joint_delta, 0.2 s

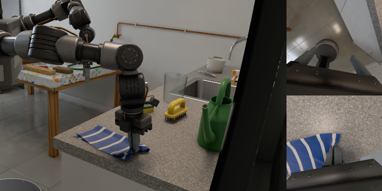R joints 109 56 -124 47 -75 24 -132, 551 -660 24, 14 5 -99, 56 -83 4, 3. L joints 119 -10 -104 90 -71 28 -169, 453 -71 98, 0 0 -100, 0 -100 0, 110. Torso joints 683. Camera 324 -1377 437, 30 90 -30, 95 -29 9

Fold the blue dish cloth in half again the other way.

R572573552694463378601501 L499501500501500499499500
